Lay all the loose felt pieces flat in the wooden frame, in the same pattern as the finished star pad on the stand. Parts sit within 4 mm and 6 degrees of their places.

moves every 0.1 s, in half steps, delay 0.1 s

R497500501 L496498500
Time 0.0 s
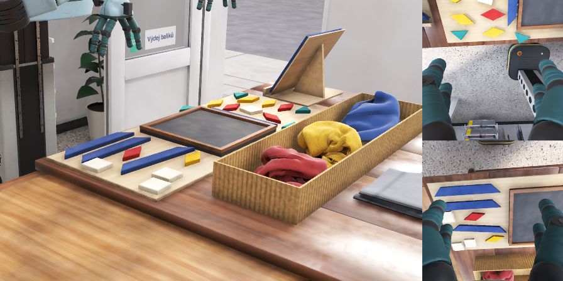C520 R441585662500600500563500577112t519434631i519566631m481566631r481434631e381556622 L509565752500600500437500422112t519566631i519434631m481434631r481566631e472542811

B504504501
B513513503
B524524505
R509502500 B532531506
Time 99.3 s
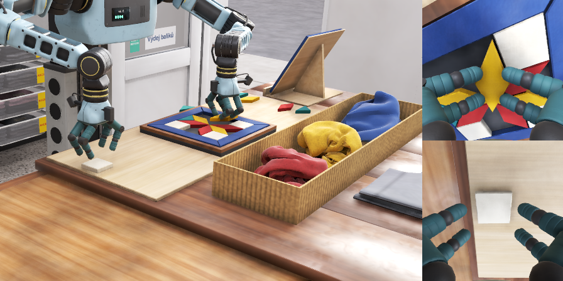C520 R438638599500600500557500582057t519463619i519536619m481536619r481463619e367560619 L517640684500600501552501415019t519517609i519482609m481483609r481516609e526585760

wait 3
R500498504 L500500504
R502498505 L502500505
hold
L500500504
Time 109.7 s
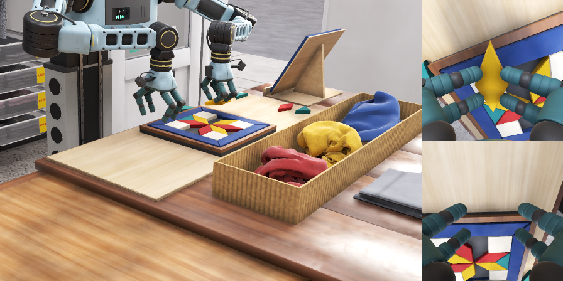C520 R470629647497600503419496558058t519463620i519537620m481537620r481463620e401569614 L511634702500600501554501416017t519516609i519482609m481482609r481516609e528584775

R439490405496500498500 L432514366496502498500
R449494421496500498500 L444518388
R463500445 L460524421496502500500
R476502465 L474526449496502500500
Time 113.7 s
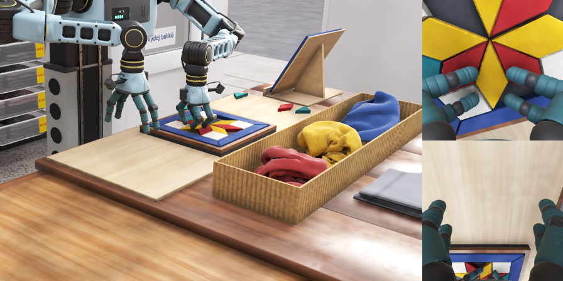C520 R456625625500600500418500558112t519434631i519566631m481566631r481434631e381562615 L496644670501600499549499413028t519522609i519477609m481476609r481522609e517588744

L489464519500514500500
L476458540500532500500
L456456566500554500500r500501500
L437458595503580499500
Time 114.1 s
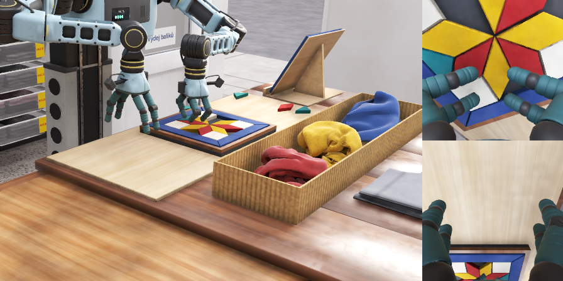C520 R456625625500600500418500558112t519434631i519566631m481566631r481434631e381562615 L494638673501600499542499409029t519523609i519477609m481477609r481522609e519587746

L419460620503602499500
L410466635504614500500
L408472641504618502500
L413480634504612502500
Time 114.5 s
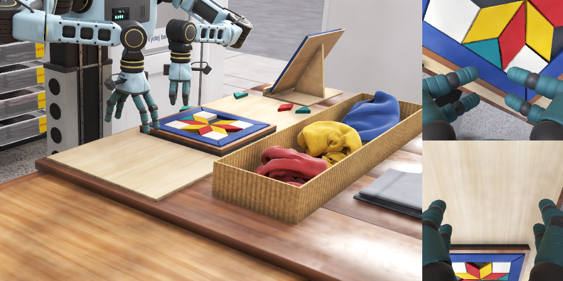C520 R456625625500600500418500558112t519434631i519566631m481566631r481434631e381562615 L482631691502600498490498401029t519523609i519477609m481477609r481523609e524585754

L423486617504598502500
L441498590504576500500
L459508563504552500500
R499498502 L474512539504532502500
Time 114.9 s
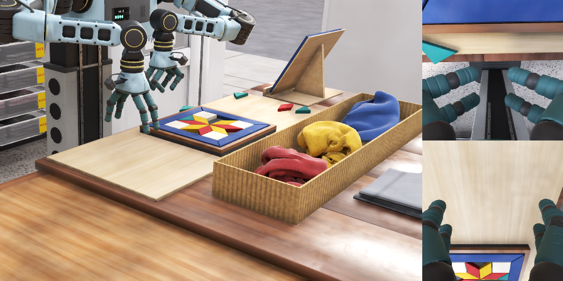C520 R456625625500600500418500558112t519434631i519566631m481566631r481434631e381562615 L469629711501600498436499423029t519523609i519477609m481477609r481523609e527583759

hold
L494504508
hold
hold
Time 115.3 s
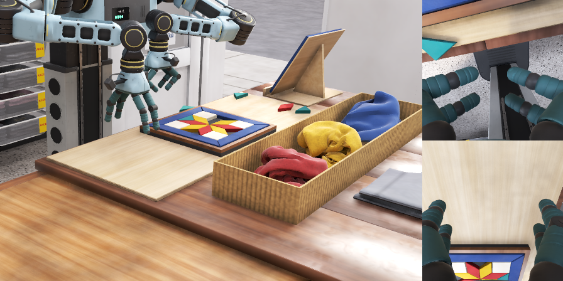C520 R456625625500600500418500558112t519434631i519566631m481566631r481434631e381562615 L465630715500600499426500433029t519523609i519477609m481477609r481523609e527583760

hold
L501502503503500503500t500504502i500496502m500496502r500504502
L501506503504500506500t500515512i500483514m500483514r500517514
L501512503507500514500t500524520i500471522m500471522r500529522
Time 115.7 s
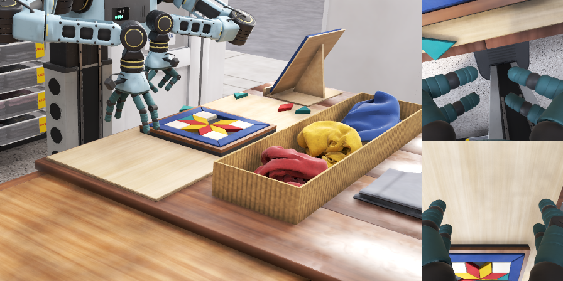C520 R456625625500600500418500558112t519434631i519566631m481566631r481434631e381562615 L465631715499600501426500433033t519525611i519476610m481475610r481525610e527583760

L501516503509500519500t500536517i500463518m500463518r500537518
L504514502510500517500t500529509i500475510m500475510r500525510
L501514503507500514500i500482502m500483502r500517502
L501522503507500514500m500492500r500508500
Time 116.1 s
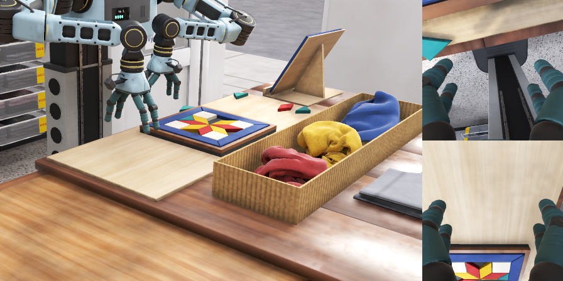C520 R456625625500600500418500558112t519434631i519566631m481566631r481434631e381562615 L466633716490599506426496433106t519563631i519440631m481440631r481560631e527584764

L501532503507500514500
L501538503
L499536502502500505500
L499528502
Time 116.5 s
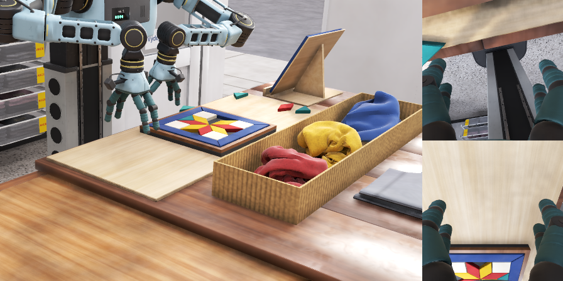C520 R456625625500600500418500558112t519434631i519566631m481566631r481434631e381562615 L466638716483598510426494433112t519566631i519434631m481434631r481566631e527586766

L501518503
L503508503
L507504505
L513500510
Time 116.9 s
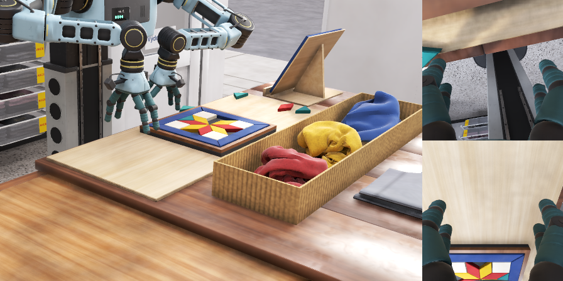C520 R456625625500600500418500558112t519434631i519566631m481566631r481434631e381562615 L466642716482598510426493433112t519566631i519434631m481434631r481566631e526587768

L522500514
L531498518
L537500521
L541500522
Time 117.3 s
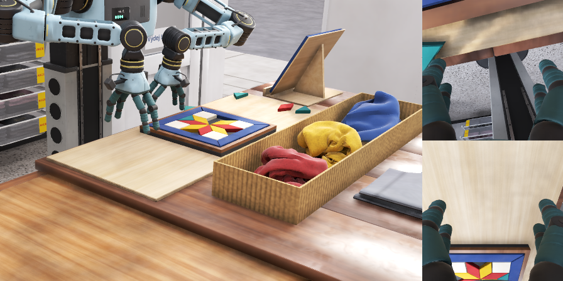C520 R456625625500600500418500558112t519434631i519566631m481566631r481434631e381562615 L470642718482598509426493433112t519566631i519434631m481434631r481566631e527586771

L542500523
L543498521
L541498520
L536500518
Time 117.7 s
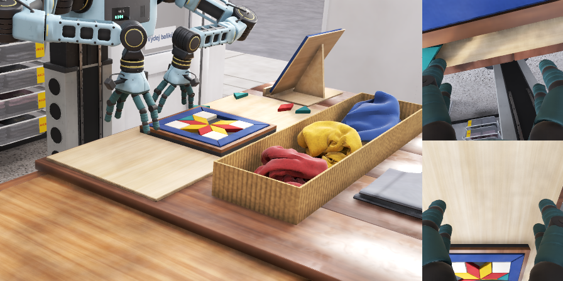C520 R456625625500600500418500558112t519434631i519566631m481566631r481434631e381562615 L477642721482598509426493433112t519566631i519434631m481434631r481566631e529583779

L528500517
L519500512
L512498507
L505494504
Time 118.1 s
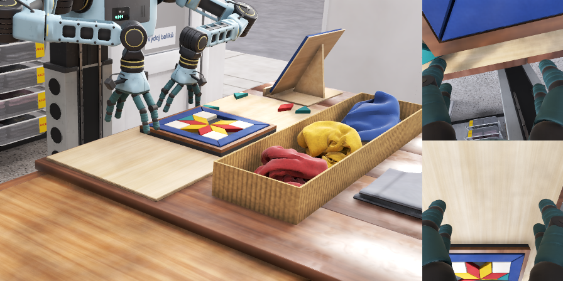C520 R456625625500600500418500558112t519434631i519566631m481566631r481434631e381562615 L482642724482598509426493433112t519566631i519434631m481434631r481566631e530580784

L499486502
L496468500496500494500
L494454499494500489500
L497448503490500483500
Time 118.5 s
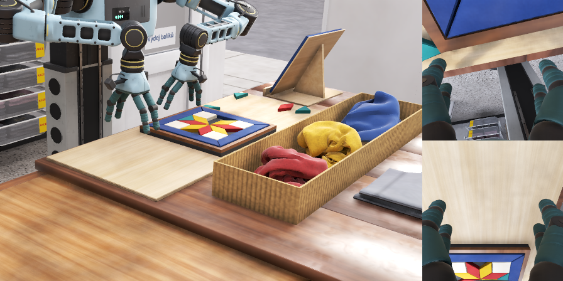C520 R456625625500600500418500558112t519434631i519566631m481566631r481434631e381562615 L482638724484598508426494433112t519566631i519434631m481434631r481566631e530580785

L502454505489500480500
L502470505492500483500
hold
hold
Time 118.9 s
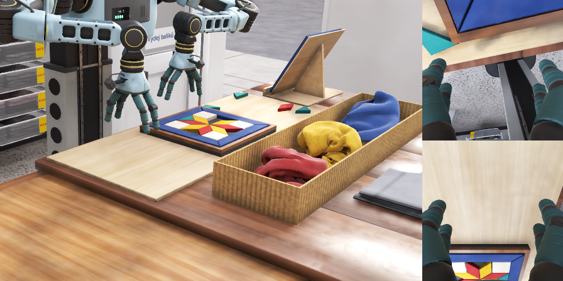C520 R456625625500600500418500558112t519434631i519566631m481566631r481434631e381562615 L483631724494600503426498433112t519566631i519434631m481434631r481566631e531577784

hold
L513490506500498500500
L530480511500494500500
L560478522499488497500
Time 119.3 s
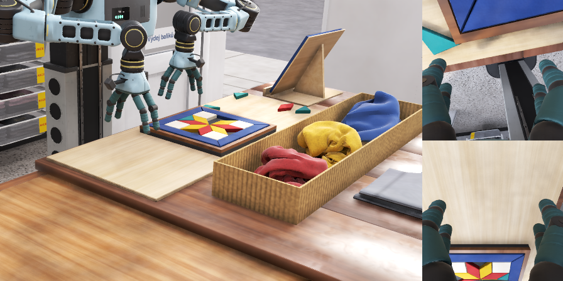C520 R456625625500600500418500558112t519434631i519566631m481566631r481434631e381562615 L484630724495600503426498433112t519566631i519434631m481434631r481566631e531576784

L588482534500484496500
L614490548498480495500
L630496557499478493500
L625502555497478492500
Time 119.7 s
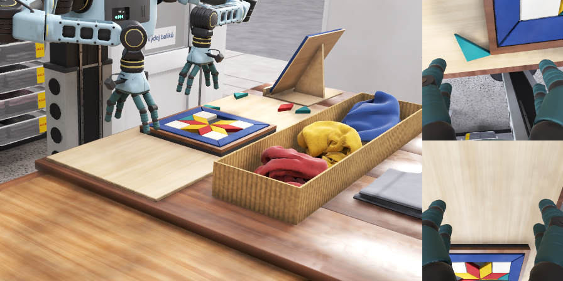C520 R456625625500600500418500558112t519434631i519566631m481566631r481434631e381562615 L499627730496600502433499426112t519566631i519434631m481434631r481566631e530570797

L608508547499480493500
L580516533498484495500
L552522521
L527518512
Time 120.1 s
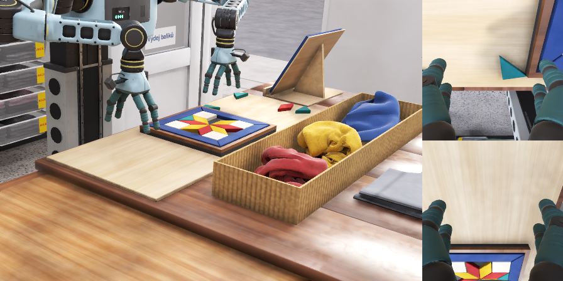C520 R456625625500600500418500558112t519434631i519566631m481566631r481434631e381562615 L517629737499600500442499419112t519566631i519434631m481434631r481566631e525564812

L510510507501498498500
hold
hold
hold
hold
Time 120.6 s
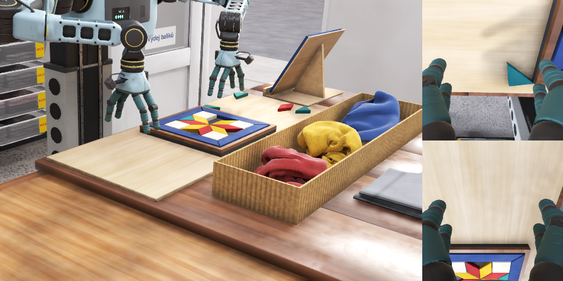C520 R456625625500600500418500558112t519434631i519566631m481566631r481434631e381562615 L520631738500600500443500418112t519566631i519434631m481434631r481566631e524564814

hold
L498498499
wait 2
L498500499
hold
L497500501
hold
L497502501501500498500
L497508501503500497500
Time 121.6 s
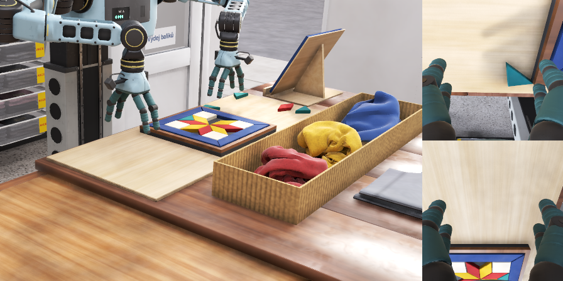C520 R456625625500600500418500558112t519434631i519566631m481566631r481434631e381562615 L519631738500600500443500418112t519566631i519434631m481434631r481566631e524564813

L498514499504500495500
L500518500506500496500
L498522499506500496500
L497532501506500496500
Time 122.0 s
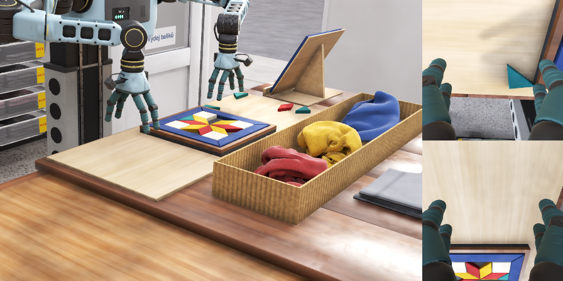C520 R456625625500600500418500558112t519434631i519566631m481566631r481434631e381562615 L519633738502600503443503418112t519566631i519434631m481434631r481566631e525565812

L497538501504500495500
L499538502
L499530502
L499522502
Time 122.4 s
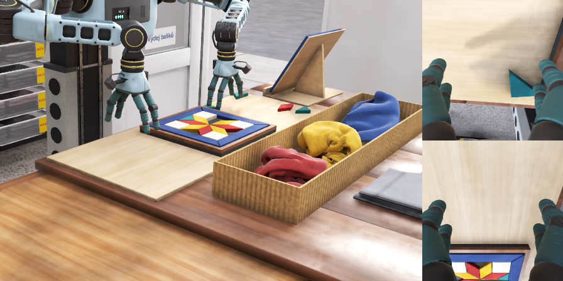C520 R456625625500600500418500558112t519434631i519566631m481566631r481434631e381562615 L519639738504600506443507418112t519566631i519434631m481434631r481566631e526568809

L499512502
L498506505
L496502514
L495500522
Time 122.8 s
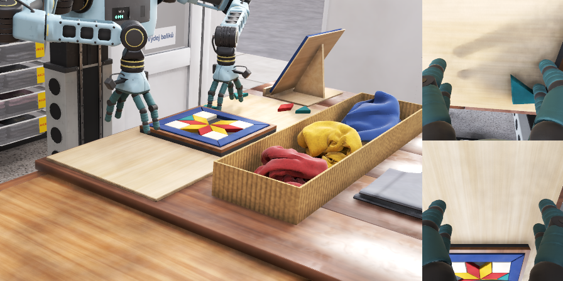C520 R456625625500600500418500558112t519434631i519566631m481566631r481434631e381562615 L520642738504600506443507418112t519566631i519434631m481434631r481566631e525569809

L494498528
L495498531
L497500527
L497500521
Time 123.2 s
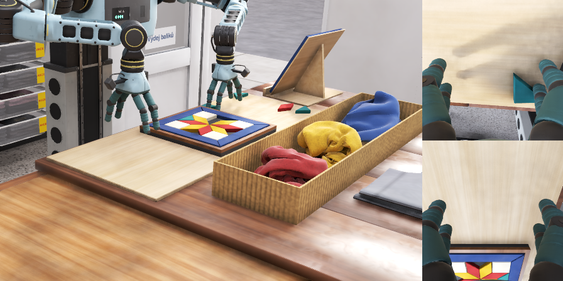C520 R456625625500600500418500558112t519434631i519566631m481566631r481434631e381562615 L519642742504600505443507418112t519566631i519434631m481434631r481566631e523567813

L499496513
L498490504
L499478497499500502500
L500460496497500503500
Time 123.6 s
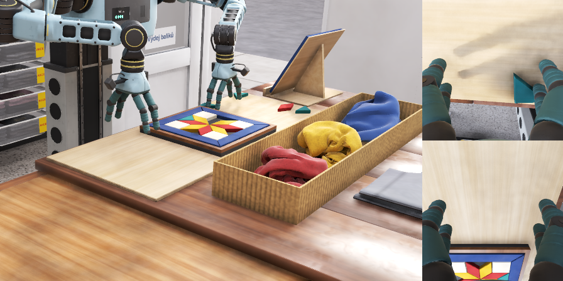C520 R456625625500600500418500558112t519434631i519566631m481566631r481434631e381562615 L519642745504600506443507418112t519566631i519434631m481434631r481566631e522566815

L500450500497500503500
L499450506494500504500
L499462508494500504500
L498478505
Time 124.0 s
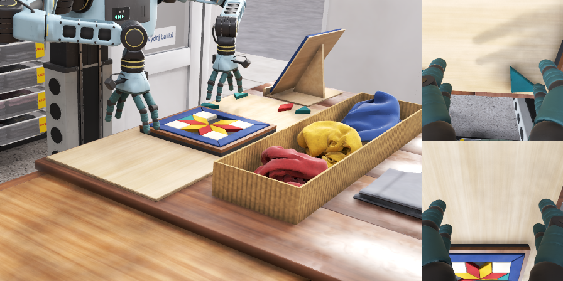C520 R456625625500600500418500558112t519434631i519566631m481566631r481434631e381562615 L519634744503600503443504418112t519566631i519434631m481434631r481566631e521563817

hold
hold
hold
hold
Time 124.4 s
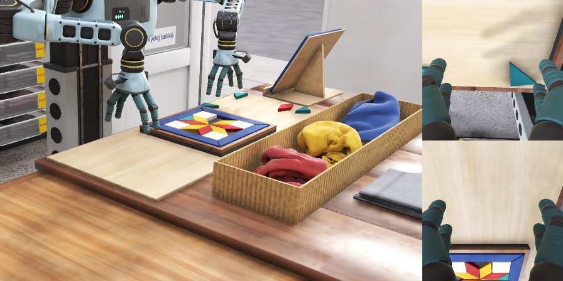C520 R456625625500600500418500558112t519434631i519566631m481566631r481434631e381562615 L519632745501600501443502418112t519566631i519434631m481434631r481566631e520562819

L494498499500492500500t500494501i500506500m500506500r500493500
L488498497500480500500t500487500i500512500m500512500r500487500
L475506491498458499500t500487500m500512500r500488500
L464516487498438499500t500489500i500511500m500511500r500489500
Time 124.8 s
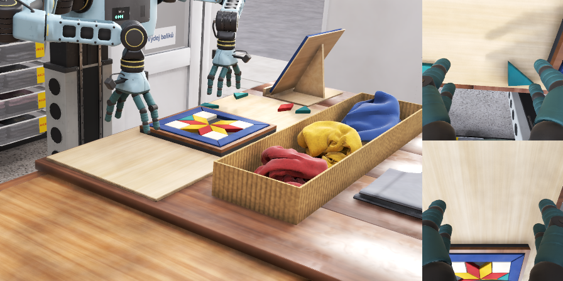C520 R456625625500600500418500558112t519434631i519566631m481566631r481434631e381562615 L518632744501600502449502414099t519557631i519442632m481441631r481558631e520562819

L453528482497418501500t500488498i500511500m500511500r500489500
L449534478497406501500t500488492i500511498m500512497r500488496e517528466
L451536478497408501500t500486487i500511493m500511492r500489491e516528468
L456534481497420501500t500485483i500512486m500514485r500485484
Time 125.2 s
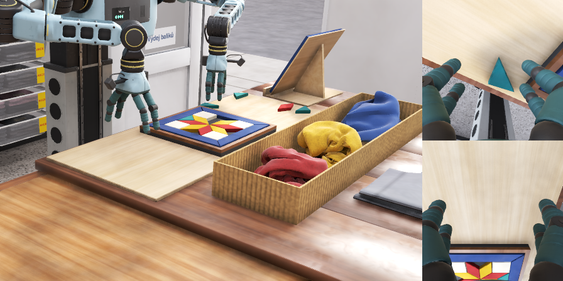C520 R456625625500600500418500558112t519434631i519566631m481566631r481434631e381562615 L510637741501600501494501400070t519541627i519454631m481455630r481544630e522566815

L468530488497442501500t500487487i500516483m500515484r500485484
L477526492497462501500t500491491i500513486m500513487r500488487
L487516499500480500500t500493495i500510489m500510490r500491491
Lt500498498i500508494m500508494r500493495
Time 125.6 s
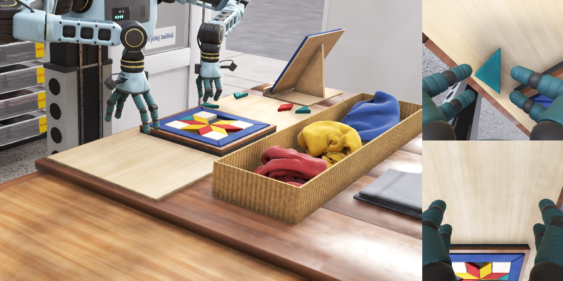C520 R456625625500600500418500558112t519434631i519566631m481566631r481434631e381562615 L505642739500600500528500404039t519526611i519471614m481471614r481528613e524570811

L497502501t500498499i500502497m500502497r500498497
Lt500499500i500503499m500502499r500497499
Lt500497499i500501499m500501499r500499499
Lt500496498i500504498m500504498r500496498
L499508502t500499500i500501499m500501499r500499500
L499524502t500501501i500501500
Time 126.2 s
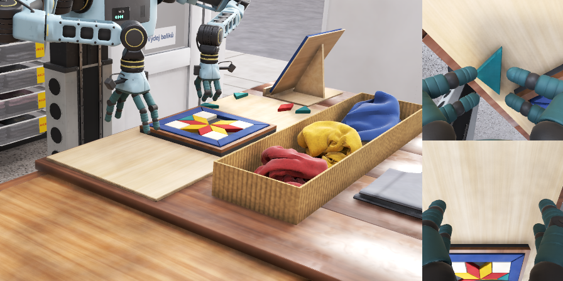C520 R456625625500600500418500558112t519434631i519566631m481566631r481434631e381562615 L504642739500600500530500405028t519521608i519477609m481477609r481523609e524571810

L499532502t500502501
L500530500
L499518502
hold
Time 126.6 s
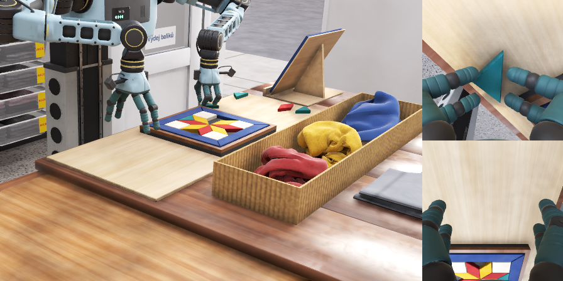C520 R456625625500600500418500558112t519434631i519566631m481566631r481434631e381562615 L505647739500600500530500404028t519522609i519478609m481477609r481522609e524573810

L499502502
hold
hold
Lt500495500i500505500m500504501r500495500
hold
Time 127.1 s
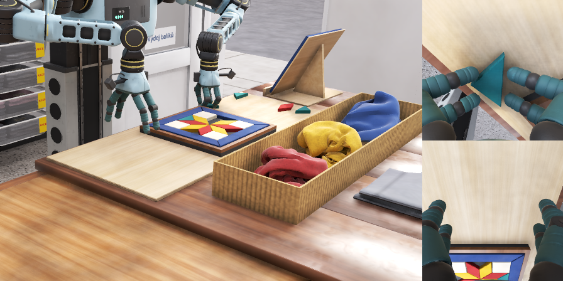C520 R456625625500600500418500558112t519434631i519566631m481566631r481434631e381562615 L505648739500600500530500404028t519522609i519478609m481477609r481522609e524573810

Lt500495500i500505500m500505500r500495500
Lt500495500i500505500m500505500r500495500
Lt500495500i500505500m500505500r500495500
Lt500495500i500505500m500505500r500495500
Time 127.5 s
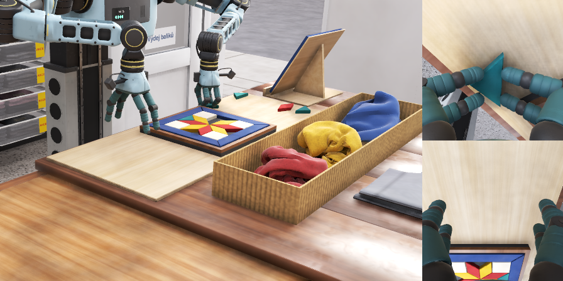C520 R456625625500600500418500558112t519434631i519566631m481566631r481434631e381562615 L505648739500600500530500404016t519516609i519484609m481483609r481516609e524573810

Lt500500499i500501500m500503500r500499500
L500496500t500498498i500504497m500503497r500497497
L500484500t500496497i500507495m500506495r500494495
L497464501t500495497i500508494m500507494r500493495
L500452496500498500500m500507495
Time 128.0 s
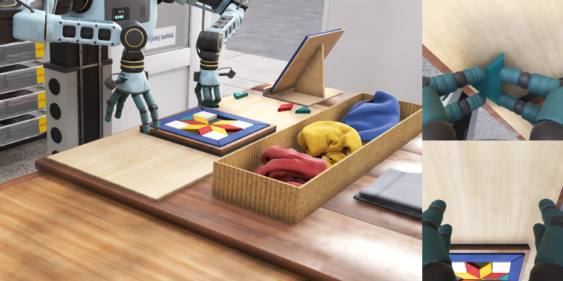C520 R456625625500600500418500558112t519434631i519566631m481566631r481434631e381563615 L505647739500600500530500404013t519514609i519485610m481484609r481514609e524573810

L502448486500494500500r500494497
L510454463500490500500i500508494m500508494r500493496
L515460435500484500500i500509493
L525468404500476500500m500509494
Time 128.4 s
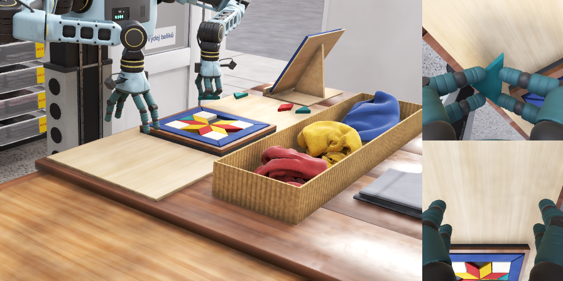C520 R456625625500600500418500558112t519434631i519566631m481566631r481434631e381562615 L505639736500600500532500405013t519514608i519485610m481484609r481514608e525571809

L530476378500468500500e535524380
L535482360500464500500
L536488354498464499500
L535492350498462499500
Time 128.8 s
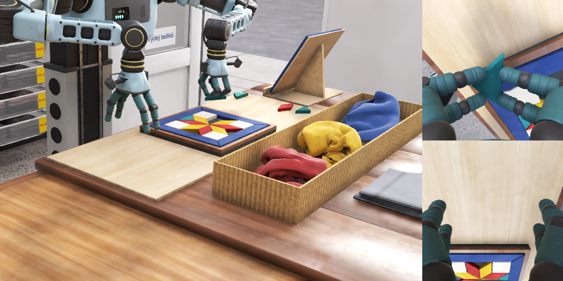C520 R456625625500600500418500558112t519434631i519566631m481566631r481434631e381562615 L511635717500600501548501412013t519514608i519485609m481484609r481514608e531575790

L536496352498462499500
L536502352496462498500
L537508357496464498500
L534512367497466497500
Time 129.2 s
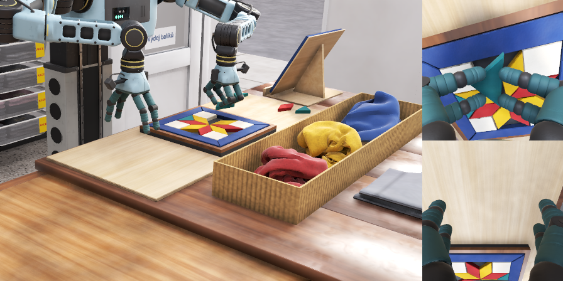C520 R456625625500600500418500558112t519434631i519566631m481566631r481434631e381562615 L517634691499600501566502425013t519514609i519485609m481485609r481514608e530578766

L528516386497470497500
L522522414497476497500
L517528442495484496500
L512526468
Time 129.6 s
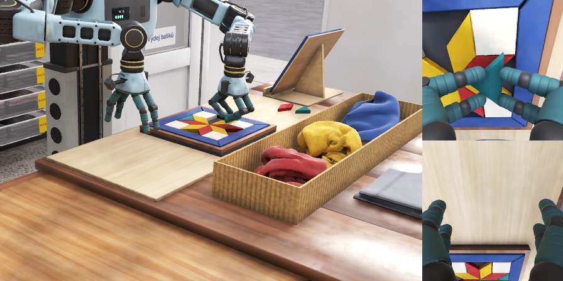C520 R456625624500600500418500558112t519434631i519566631m481566631r481434631e381562615 L522637670499600501579502438013t519514609i519485609m481485609r481514608e524578746

L506516485497496497500
hold
hold
L501500503498500499500
